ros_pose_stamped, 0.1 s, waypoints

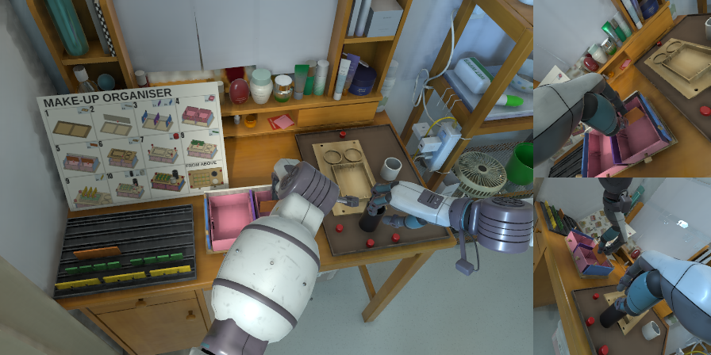R 526 -4 885, 39 8 -92, 80 47 38, 16, tips 21 40 153, 30 76 155, 6 77 154. L 661 186 861, 10 12 -99, -96 27 -6, 0, tips 22 -47 152, 30 -67 154, 6 -67 154. Base. Camera 223 442 1605, 55 -26 -79, -39 -92 4
right_pose: {position: {x: 0.5262, y: -0.0037, z: 0.8847}, orientation: {x: 0.497, y: 0.844, z: 0.134, w: 0.149}}
right_gripper: {position: 0.0160}
right_thumb: {thumb_x: 0.0212, thumb_y: 0.0400, thumb_z: 0.1534}
right_index: {index_x: 0.0299, index_y: 0.0763, index_z: 0.1546}
right_middle: {middle_x: 0.0058, middle_y: 0.0766, middle_z: 0.1545}
left_pose: {position: {x: 0.6606, y: 0.1863, z: 0.8607}, orientation: {x: -0.602, y: 0.795, z: 0.018, w: 0.075}}
left_gripper: {position: 0.0000}
left_thumb: {thumb_x: 0.0219, thumb_y: -0.0475, thumb_z: 0.1524}
left_index: {index_x: 0.0303, index_y: -0.0671, index_z: 0.1540}
left_middle: {middle_x: 0.0058, middle_y: -0.0668, middle_z: 0.1544}
base: {forward: 0.0000, left: 0.0000, turn_left: 0.000}

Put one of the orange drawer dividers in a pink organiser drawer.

right_pose: {position: {x: 0.5265, y: -0.0034, z: 0.8846}, orientation: {x: 0.497, y: 0.844, z: 0.134, w: 0.149}}
right_thumb: {thumb_x: 0.0212, thumb_y: 0.0391, thumb_z: 0.1532}
left_pose: {position: {x: 0.6603, y: 0.1861, z: 0.8554}, orientation: {x: -0.602, y: 0.795, z: 0.018, w: 0.073}}
left_thumb: {thumb_x: 0.0239, thumb_y: -0.0595, thumb_z: 0.1484}
left_index: {index_x: 0.0297, index_y: -0.0595, index_z: 0.1509}
left_middle: {middle_x: 0.0058, middle_y: -0.0618, middle_z: 0.1514}
base: {forward: 0.0002, left: 0.0003, turn_left: 0.000}
